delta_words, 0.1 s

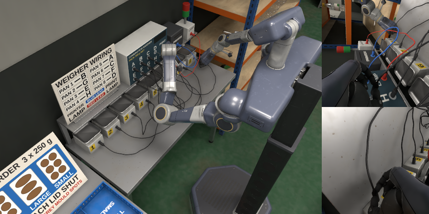R 266 1204 1530, -40 68 62, -49 42 -77, 3, tips 17 34 106, 18 58 108, 7 45 63, -10 43 56, -22 42 51. L 9 944 1247, -51 73 45, -66 0 -75, 3, tips 18 -35 106, 19 -59 108, 7 -45 62, -10 -43 55, -22 -42 51. Base. Camera 1236, 0 74 68, 100 1 0

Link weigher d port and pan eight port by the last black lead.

R left 1 ccw 1 close 3t501507497i501493496m500500500r500499500l500500500 L right 0 close 3t501493497i501507496m500501501r500500500l500500500 B500500500
